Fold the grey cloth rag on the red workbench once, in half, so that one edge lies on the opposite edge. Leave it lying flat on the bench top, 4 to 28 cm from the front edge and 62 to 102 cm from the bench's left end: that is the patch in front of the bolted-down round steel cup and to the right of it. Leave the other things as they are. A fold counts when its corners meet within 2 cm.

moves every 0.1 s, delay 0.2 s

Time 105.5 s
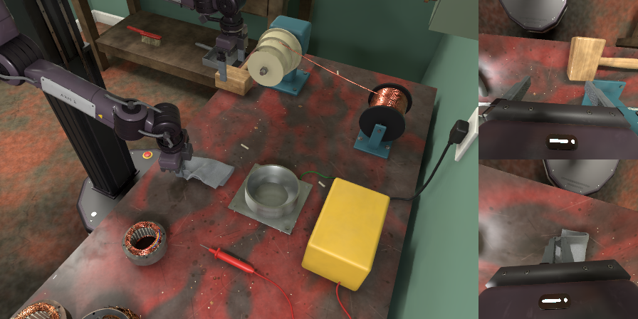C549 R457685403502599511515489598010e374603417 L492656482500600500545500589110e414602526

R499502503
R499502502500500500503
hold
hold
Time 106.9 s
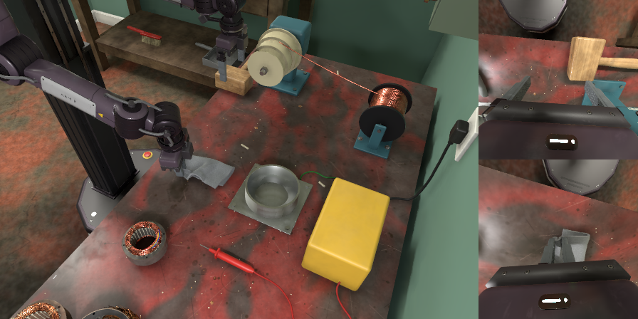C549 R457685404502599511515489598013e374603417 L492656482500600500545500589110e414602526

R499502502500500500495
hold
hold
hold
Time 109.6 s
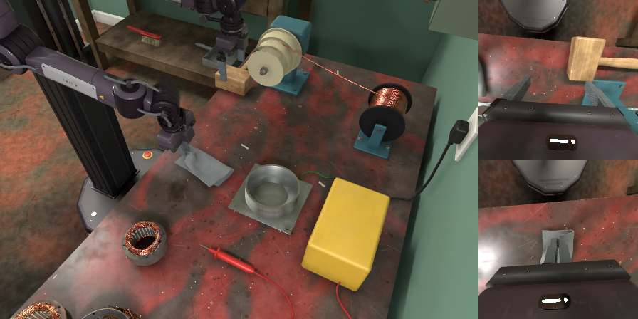C549 R459679417507599516545483588004e370602427 L493656482500600500545500589110e414602526

hold
R500500502500503500500
R500500503500506499500
R500501504500507499500
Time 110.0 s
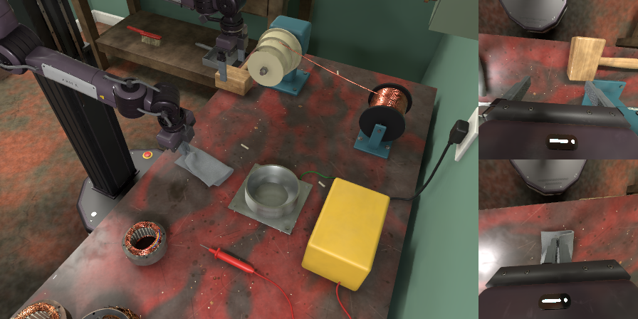C549 R459680418507598516546483587004e370602427 L493656482500600500545500589110e414602526

R500501503500507500500
hold
R500500501
hold
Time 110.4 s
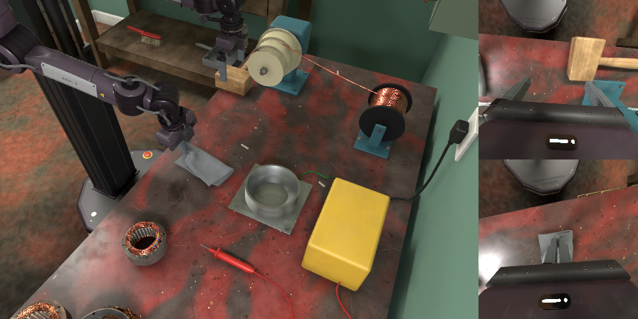C549 R459680419509598515554482583004e369602428 L492656482500600500545500589110e414602526

hold
R499499500500501500540
R499499500500501500540
R499500500500500499540
R499500500500500499540
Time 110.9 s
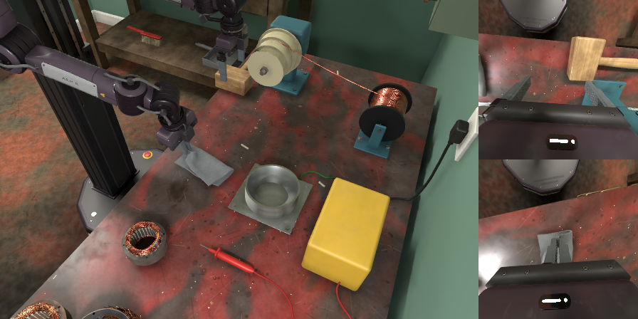C549 R459680419509598515554482582004e369602428 L493656482500600500545500589110e414602526

R499499500500500500540
R499499500500500500527
hold
hold
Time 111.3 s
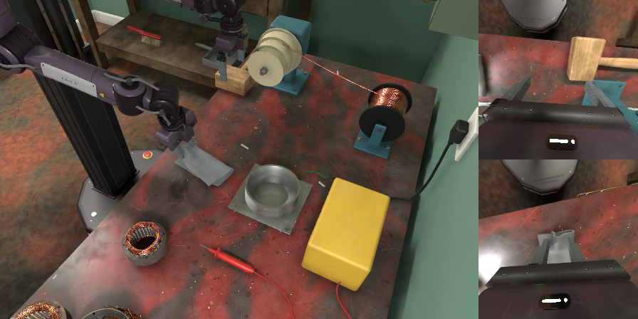C549 R459680419510598515554482582044e369602428 L493656482500600500545500589110e414602526

hold
hold
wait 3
R498499499
R498499498
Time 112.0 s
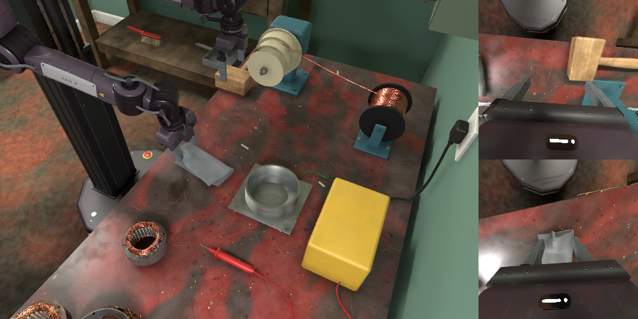C549 R459680419510598515554482582056e369602428 L493656482500600500545500589110e414602526

R497499497
R497498497
hold
hold
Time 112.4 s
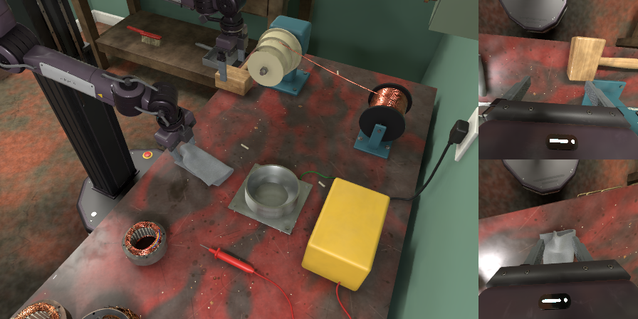C549 R458680418510598515554482582056e368602428 L493656482500600500545500589110e414602526

hold
R499500501497500502484
R498500502494500504500
R497502503493500505500
R497503504493500505500
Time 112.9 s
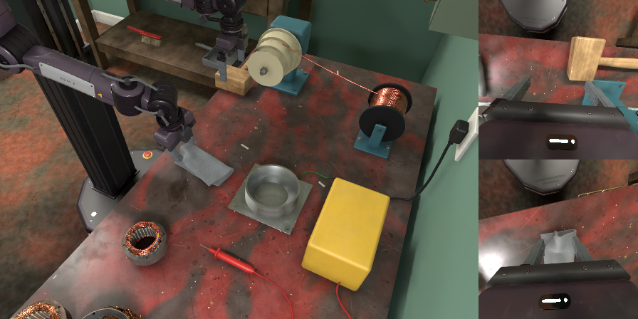C549 R458680418508599512554486583056e368602425 L493656482500600500545500589110e414602526

R498504504493500504500
R498504503494500503500
R498503502497500502500
R499500501
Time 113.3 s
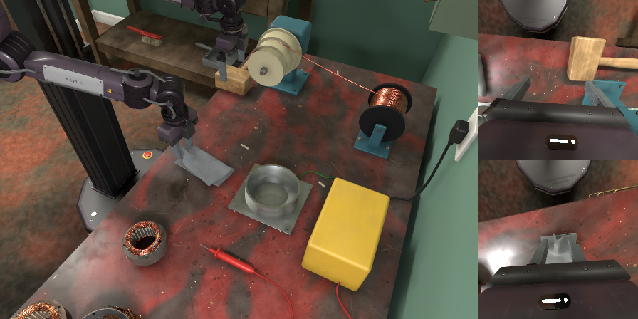C549 R458682419501600501555499584040e370603418 L493656482500600500545500589110e414602526

hold
hold
R500499502500500500487
R500500503
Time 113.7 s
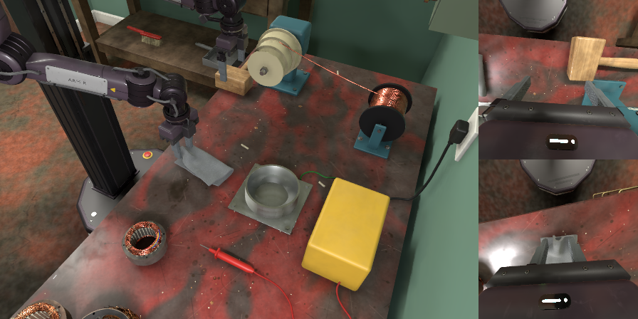C549 R457682420500600500555501584040e370603418 L493656482500600500545500589110e414602526

R501500503
R501500503
R501500502
R500500501
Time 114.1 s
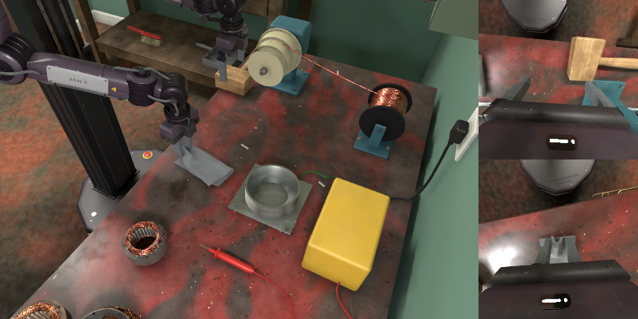C549 R458682421499600500555501584027e371603418 L493656482500600500545500589110e414602526

hold
hold
R499499500
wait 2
R499500501500500500492
R500500501
R501500501500500500492
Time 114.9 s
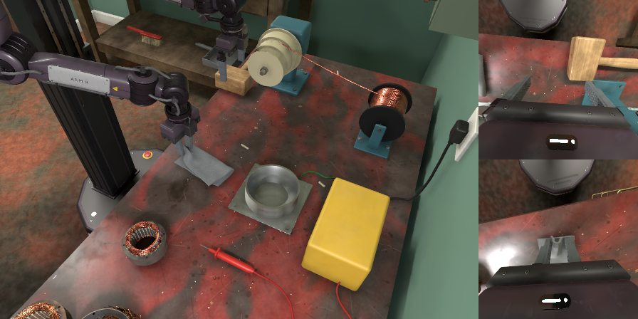C549 R458682421499600500555501584027e371603418 L493656482500600500545500589110e414602526

R500501502
hold
hold
R499500500
